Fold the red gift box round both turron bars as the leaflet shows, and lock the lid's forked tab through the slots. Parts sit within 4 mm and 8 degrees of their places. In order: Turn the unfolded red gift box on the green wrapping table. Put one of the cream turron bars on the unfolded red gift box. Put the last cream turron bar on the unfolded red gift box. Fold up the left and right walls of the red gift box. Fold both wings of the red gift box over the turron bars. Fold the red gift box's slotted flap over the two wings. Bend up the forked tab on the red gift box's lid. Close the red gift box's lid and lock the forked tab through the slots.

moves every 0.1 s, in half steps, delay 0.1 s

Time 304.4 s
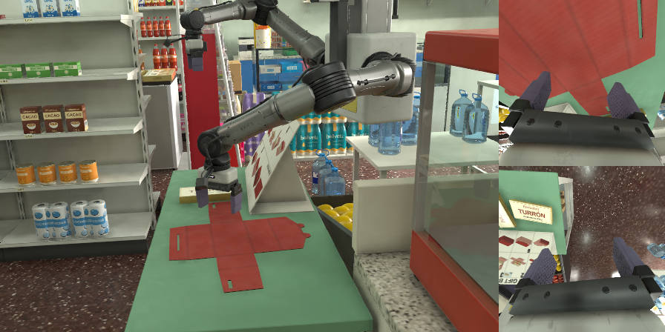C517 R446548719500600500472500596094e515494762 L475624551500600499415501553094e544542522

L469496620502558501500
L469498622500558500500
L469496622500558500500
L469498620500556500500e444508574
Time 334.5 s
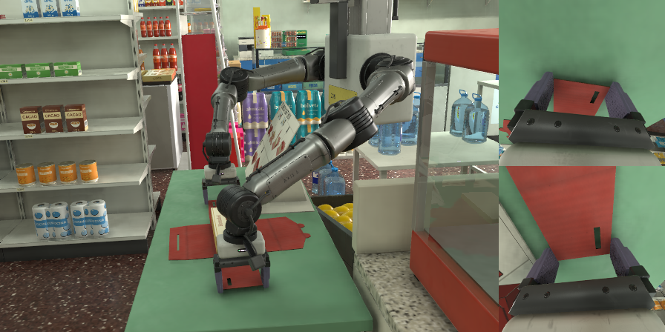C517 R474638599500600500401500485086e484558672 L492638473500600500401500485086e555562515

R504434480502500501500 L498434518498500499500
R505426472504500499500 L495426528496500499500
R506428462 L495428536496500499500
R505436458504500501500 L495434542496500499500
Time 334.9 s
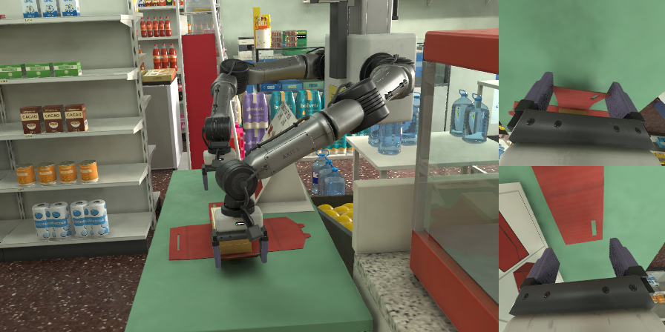C517 R475624594500600503401500485084e484550670 L492624477501600497401500485086e560551511

R507444454504500501500 L493444546
R499514510498500499500 L501516490502500501500
hold
R496530530
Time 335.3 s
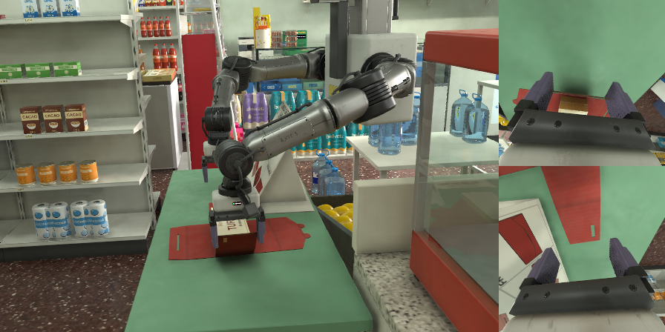C517 R475620591500600503401500485084e487547665 L492620479501600496401501485086e563546510

L497498501
hold
hold
hold
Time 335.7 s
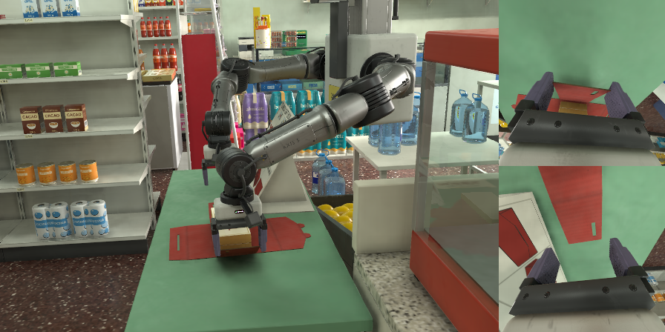C517 R475621592500600502401500485084e485549668 L492621479501600497401500485085e563548510

R496518511500500500510
R494538519498500499500e494512517
R493556527496500499500
R494562525
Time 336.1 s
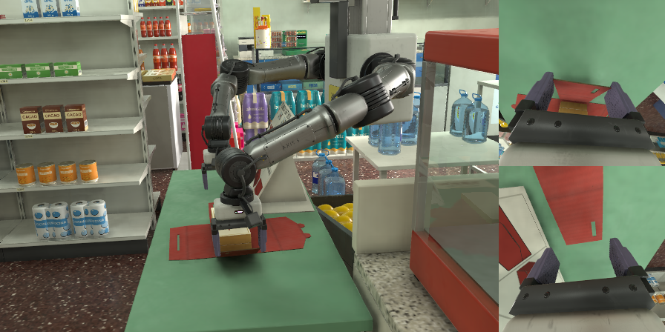C517 R474626595500600502401500485084e485551670 L492621479501600497401500485085e562548510

R496560518498500499500
R498552508
R499538504
R499528502
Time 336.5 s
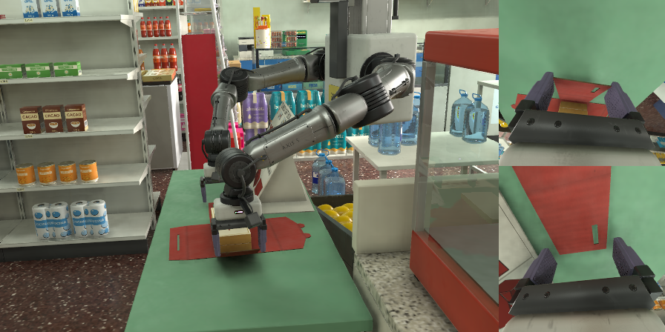C517 R473638598500600500401501485094e484558672 L492621479501600497401500485085e562548510

R500518500
R500510500
R500506500
hold
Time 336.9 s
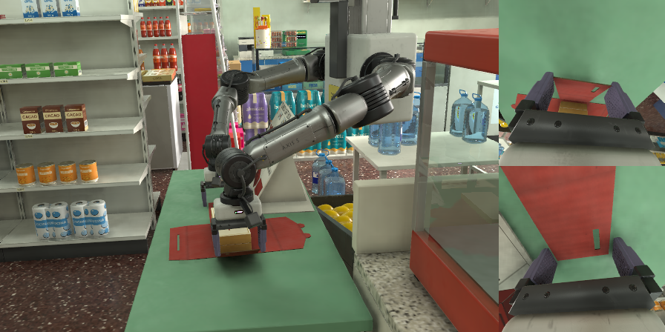C517 R473640598500600500401500485093e485560672 L492621479501600497401500485085e562548510

R500506500500500500488
hold
hold
hold
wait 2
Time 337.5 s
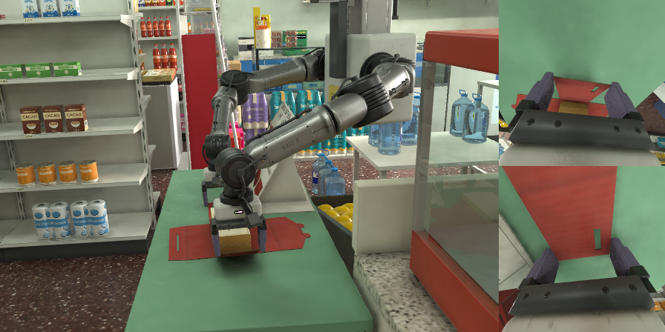C517 R473640598500600500401500485086e485560672 L491621479501600497401500485085e562548510

hold
hold
L500500500500500500494
hold
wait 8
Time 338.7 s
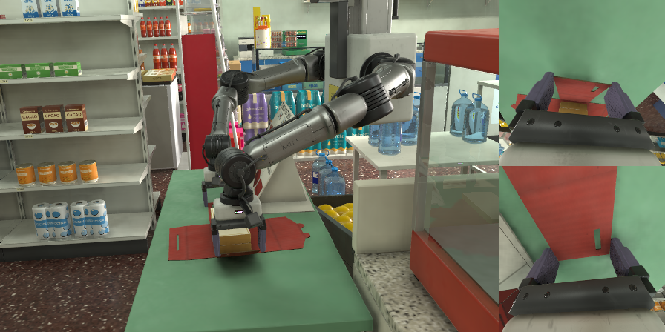C517 R473640598500600500401500485086e485560672 L491621479501600497401500485084e562548510

R500498500 L500492506
R500488500 L498480514498500499500
R501470496e497476497 L498466527
R502454494502500501500 L495456541498500499500
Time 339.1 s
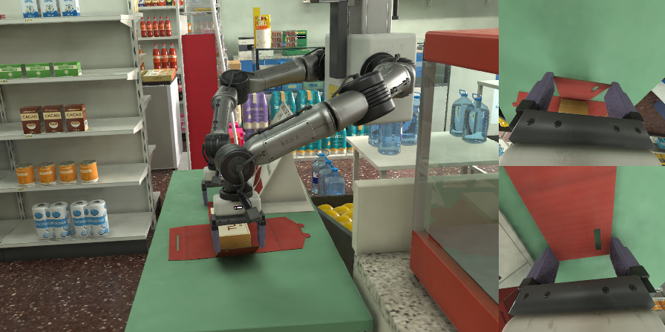C517 R473639598500600500401500485086e485560672 L491618481501600495401501485084e563547510

R502440486 L492454550e516464497
R504430476504500501500 L492456558499500502500e511462497
R507428466 L490460562
R508430456504500501500 L492468563500502500500
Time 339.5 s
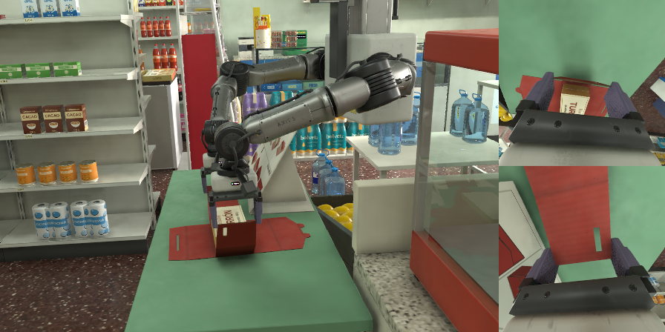C517 R474626595499600503401500485086e485552670 L490609491501600494401500485084e566540509

R509436448504500499500 L493476554500502500500
R510446444 L494486544
R510456444502500501500 L497494528500500500514
R509466448504500501500
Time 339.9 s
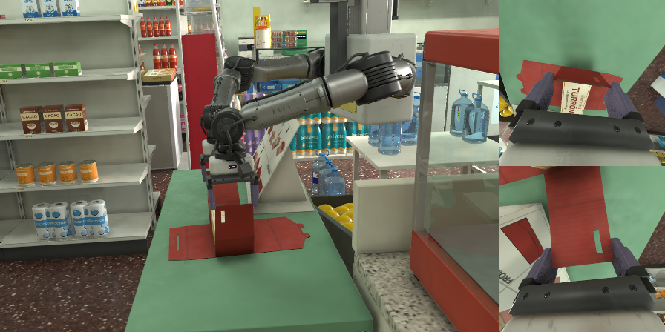C517 R475614585500600505401500485086e489547661 L488604501501600493401500485084e566536509

R507478458 L501502504
R506486468e527496463 Le500500500
R504492480500500500514
R503496490
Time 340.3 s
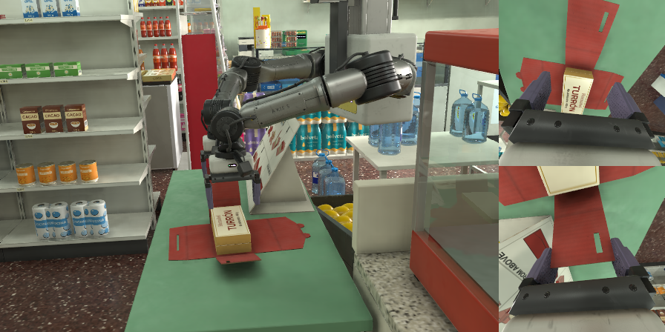C517 R477609576499600507401500485086e495546652 L488604502501600493401500485094e566536509

hold
hold
hold
hold
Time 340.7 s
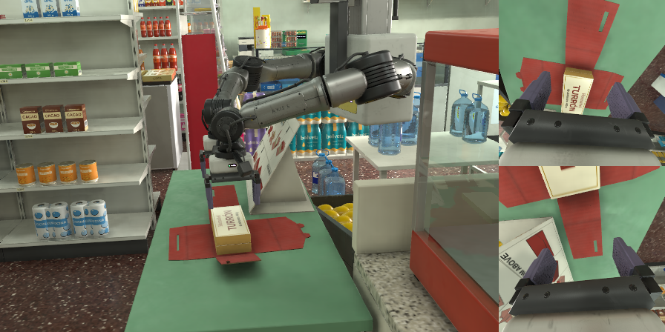C517 R477609576499600507401500485094e496546650 L488604502501600493401500485094e566536509

R498502506499508497492 L500502494501508503497
R499508516496520494500 L502508486504520506500
R498514533490538491460 L508514475510538509466
R495520549485556487460 L512520464515556513500
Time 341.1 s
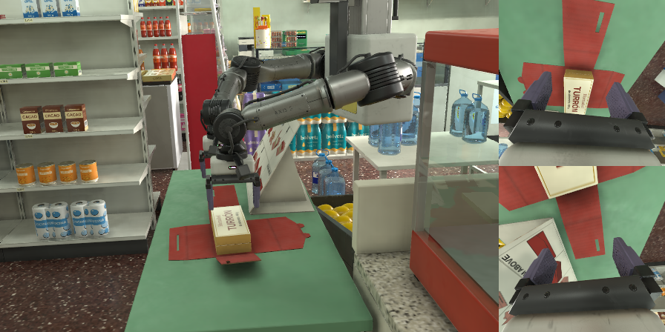C517 R477610578502600505400503495093e494546652 L488605500498600495400498495087e567537509

R493522559482568484460e447502592 L513522454517568518500
R492522563483574482460 L514524452517572518500
R493522561482574479460 L515522452517572518500
R491522560482574479460 L517524453517574518500e503532499
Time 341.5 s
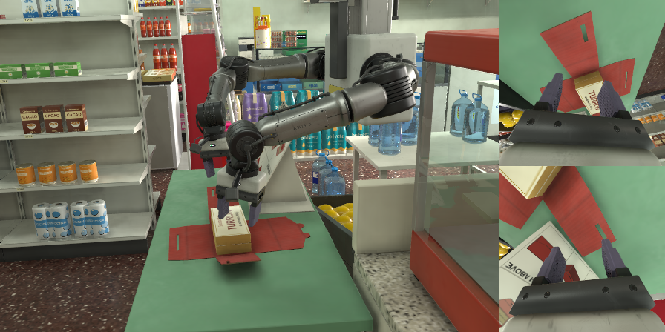C517 R476615590512599489410516541057e484547670 L491609491488599511410484540060e573543506

R490522562481574481460 L517524453519574519500e490534505
R490522562481574481460e478508600 L517522453519574519500e473538512
R491530552483572482466e486512588 L516526459517572518500e458544520
R493538535485566482500e492516563 L514534469515566518500e441546527
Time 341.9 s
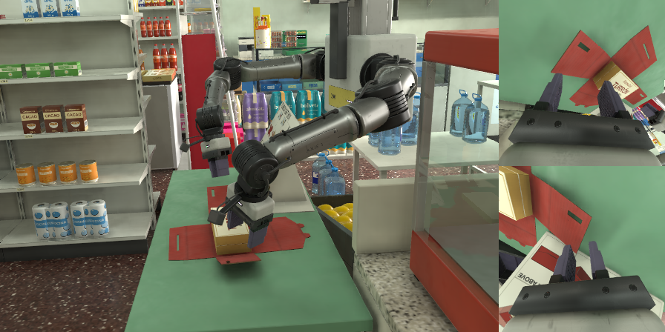C517 R474619602514594468446534577021e478550691 L495614481486594532444466576060e571550507

R497550516486558485500e501526536 L511546480514560515500e428556540
R499558489489542488500e502536501 L507560504511546512500e441554538
R505566466492528491500e507544471 L500572527506532508500
R507558460495516496500 L497562528503520505500
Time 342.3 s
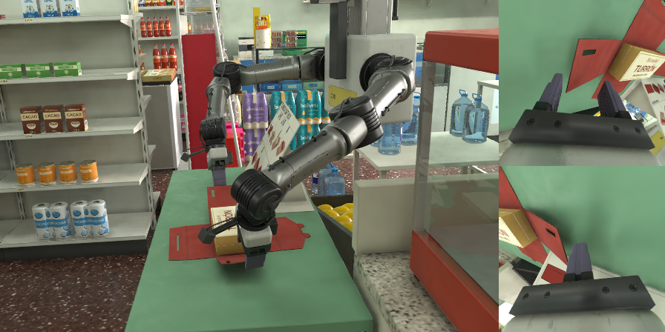C517 R473630604509589456480545587000e477555699 L497624480491589545480454586060e559561513

R506542468496510499500 L498544520501510503500
R501518485 L499522510
R499506496 L499508504500502500500
hold
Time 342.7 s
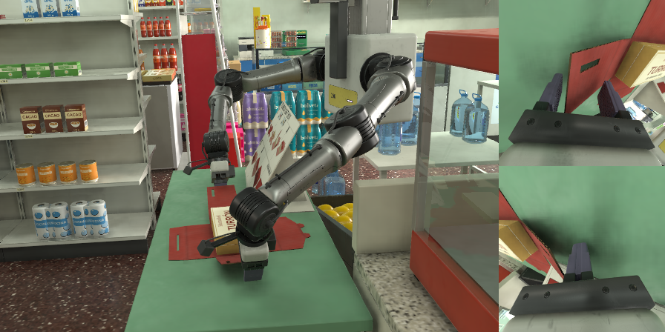C517 R474637598507588453487547587000e479561693 L497632484492588547487453587060e557567516

hold
R501500496 L498496506
R501496490 L498490512
R503480484 L499476516
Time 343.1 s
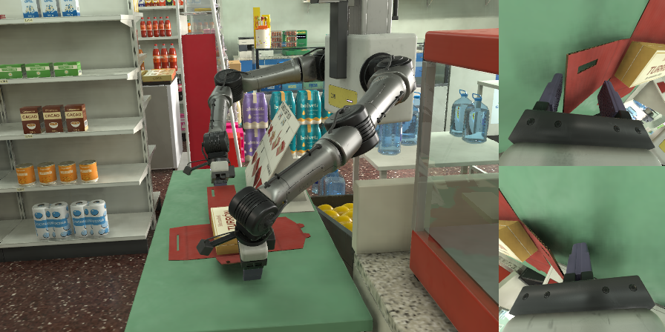C517 R474637598507588453487547587000e479562693 L496632485493588547487453587060e557566516

R503460478 L498460520
R505442466 L496444532
R507432454e502460467 L492434544
R509426434e508456444 L491430560
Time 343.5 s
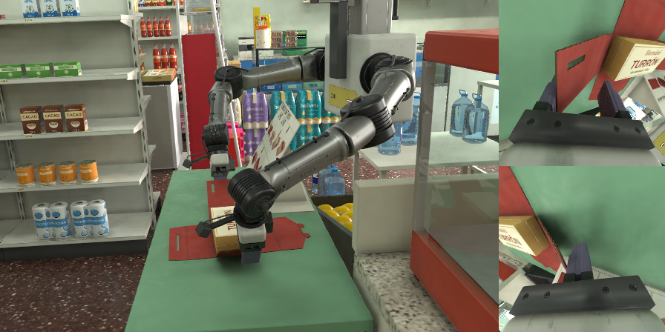C517 R475628592507588453487547587000e479558690 L496623490493588546487453587060e564560510

R510426419e514464431 L489432572
R513438414 L489444579496500499500
R514456418 L491458579492500498500
R513474420496500499500 L490474583490500499500e510474495
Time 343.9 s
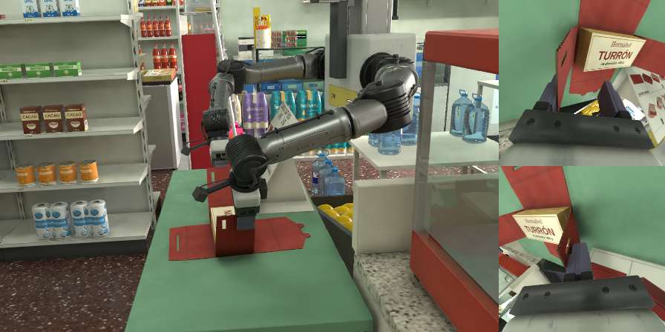C517 R477615576507588454487547587000e482551678 L493610505493589544487455588060e573551506

R512486418492500499500 L488488582488500498500e501478498
R512500418486500498500 L490500577488500498500e489484503
R511512421482502498500 L490510568488500498500
R510522432480502498500 L492514558486500498500
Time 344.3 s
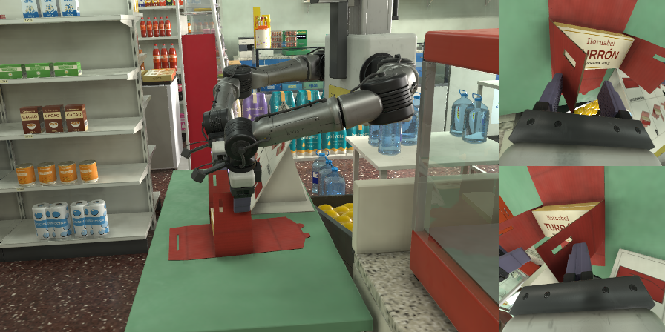C517 R480613559509585448487553584000e488554663 L491608521494593536486463592060e573547506

R509530440480500498500 L493518548486502498500
R506530456480500498500 L495520536486502498500
R503526472482500498500 L497524528486500498500
R501522485482500498500 L498528527484500497500
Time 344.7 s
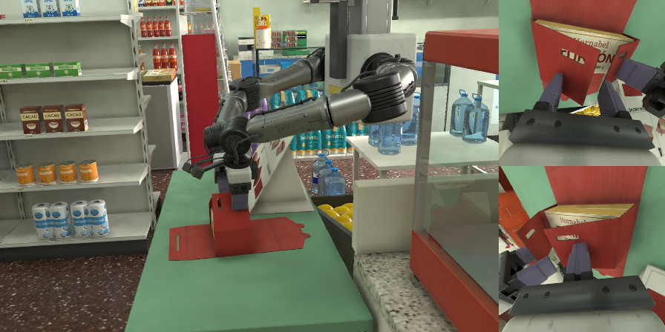C517 R481618548510577437489564576000e494564656 L490612530496596526486474595060e570546507

R500520494484500499500 L497530522482500498500
R499518502485500499500 L497532516480500498500
R498514506490500499500 L498532512478500497500
R499510508e494506511 L500532506480500498500
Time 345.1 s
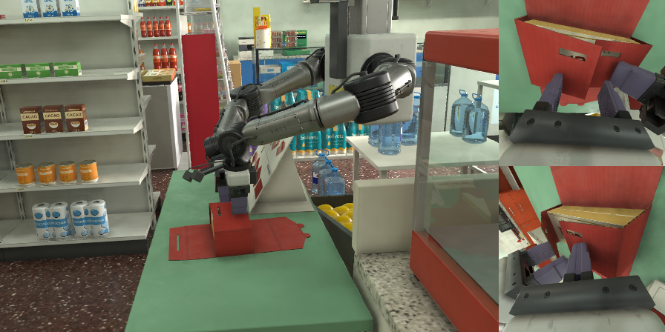C517 R481622547511569429489572568000e495571657 L489618534498599513485487598060e565546509

R500506506e496498507 L500532500482500498500e477496512
Re497498501 L501526496484500497500e480496510
L499520496488500498500
L501518496492500499500
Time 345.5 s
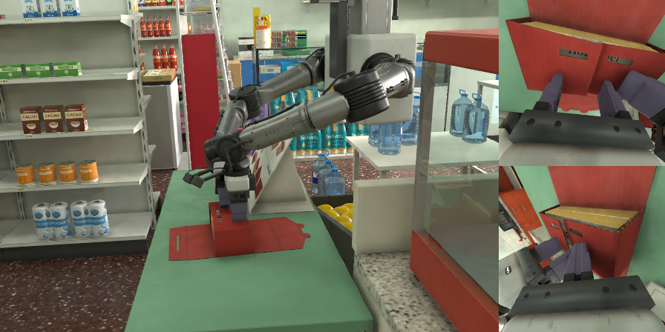C517 R481623548511568428490573568000e494572659 L489624534500600500485500599060e561546511

L501518498
L500512500498500499500
hold
hold
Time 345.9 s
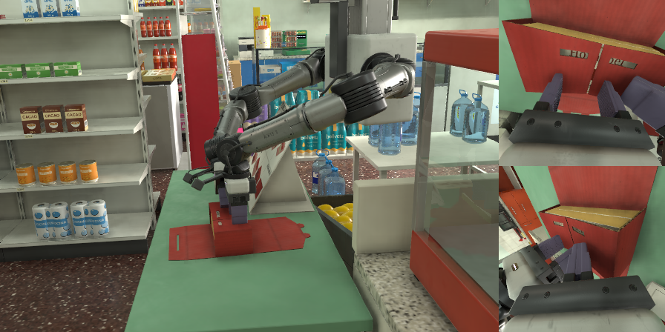C517 R481623548511568428490573568000e494572659 L489626534500600496485504599060e559546512

R499500502
R497500503 L499508502
R494500504500502500500 L496508505500502500500 B500500502
R494500506 L493508508 B500500504
R492500510500502500500 L491508510 B500500505
R489500513500502500500 L490508511502502501500 B500500506
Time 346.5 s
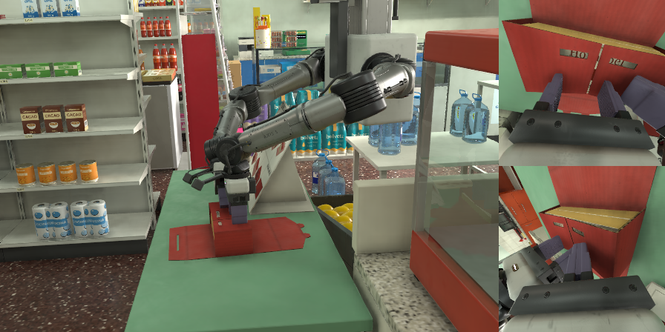C517 R481623548511568428490573568000e494572659 L489626534500600496485504599060e559546512

R489500515500504500500 L487508515502504501500 B500500508
R486500517 L484508518 B500500510
R486500518500504500500 L481508519500504500500 B500500511
R482500522500504500500 L479508520500506500500 B500500512
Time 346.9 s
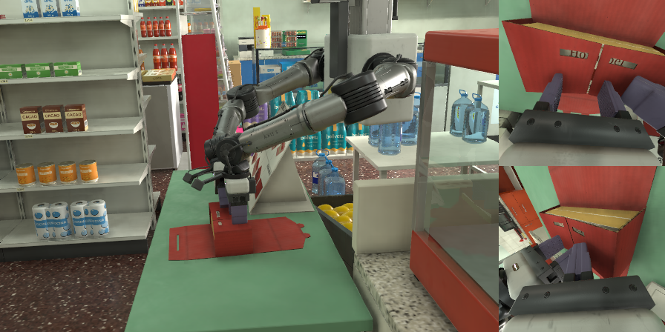C517 R481623548511568428490573567000e492571659 L489626534500600496485504599060e560547513

R479500525500506500500 L478508522502506501500 B500500513
R479502527500506500500 L475508524502506501500 B500500514
R476500528500506500500 L472508527500506500500 B500500516
R476500530500506500500e482486528 L472508529500508500500 B500500517
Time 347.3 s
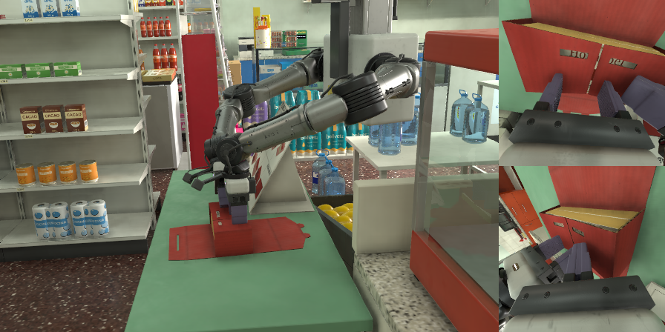C517 R481623548511568428490573567000e489570660 L489626534500600496485504599060e560547514

R473500531500508500500 L469508530502508501500 B500500518
R472500533500508500500 L469508532502508501500 B500500519
R472500535500508500500 L465508535500508500500 B500500520
R469500536500508500500 L463508536500510500500e460502527 B500500521
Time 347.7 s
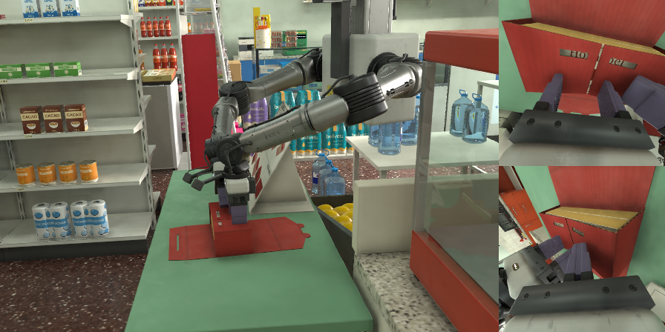C517 R481623548511568428490573567000e485568660 L489626534500600496485504599060e561548516

R467500538500508500500 L463508536502510501500e460502527 B500500522
R467500538500510500500 L462508538502510501500 B500500523
R466500539500510500500 L460508539500510500500 B500500523
R465500541500510500500 L460508539500510500500 B500500524
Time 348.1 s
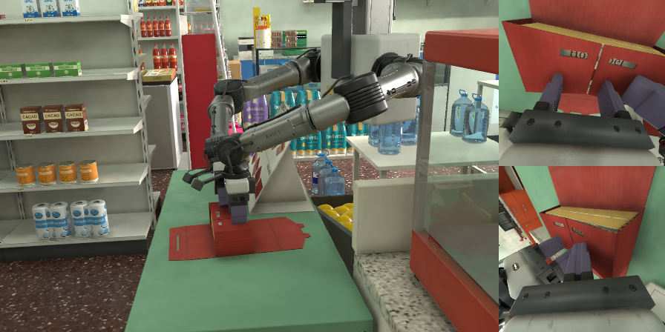C517 R481623548511568427490573567000e480566659 L489626534501600496485504599059e562548519

R465502543500510500500e480480536 L459508541502510501500 B500500524
R463500543500510500500 L457508543502510501500 B500500525
R463500543500510500500 L457508543502510501500 B500500525
R464500545502510501500 L456508545501510503500 B500500526
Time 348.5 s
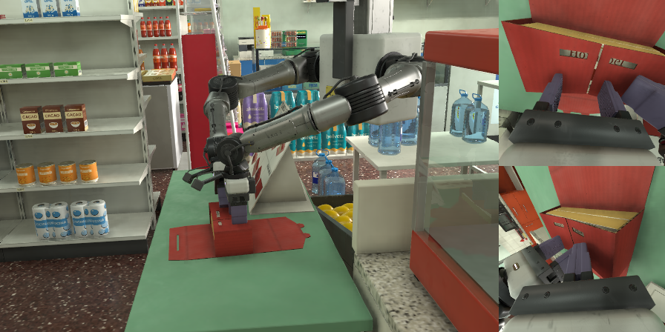C517 R481623548510568427490574567000e475562658 L489626534501600496485504599060e563550522

R462500545502510501500 L456508545499510502500 B500500526
R462500545500510500500e481484540 L456508545500512500500 B500500526
R462502545500510500500e481484538 L456508545502512501500 B500500526
R462500545500510500500e481484538 L456508545502510501500e454508538 B500500526
